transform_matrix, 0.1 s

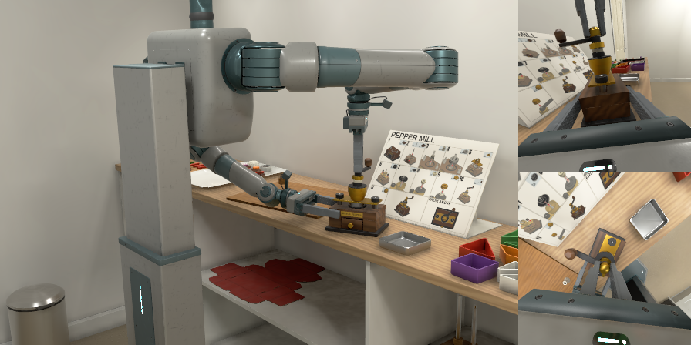R 516 -126 198, 0 0 -100, -79 -62 0, 24. L 492 -79 59, 40 -91 -9, -92 -40 0, 100. Base. Camera -842 -1400 607, 59 78 -22, 79 -61 -3
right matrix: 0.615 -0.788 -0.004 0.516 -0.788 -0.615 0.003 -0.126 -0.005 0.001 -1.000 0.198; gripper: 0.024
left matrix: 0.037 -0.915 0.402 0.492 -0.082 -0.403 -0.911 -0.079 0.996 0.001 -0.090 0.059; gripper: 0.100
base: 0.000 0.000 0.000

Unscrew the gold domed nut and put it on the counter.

right matrix: 0.760 -0.649 0.001 0.515 -0.649 -0.760 0.001 -0.126 0.000 -0.001 -1.000 0.198; gripper: 0.010
left matrix: 0.036 -0.914 0.405 0.493 -0.079 -0.406 -0.910 -0.079 0.996 0.000 -0.087 0.060; gripper: 0.090
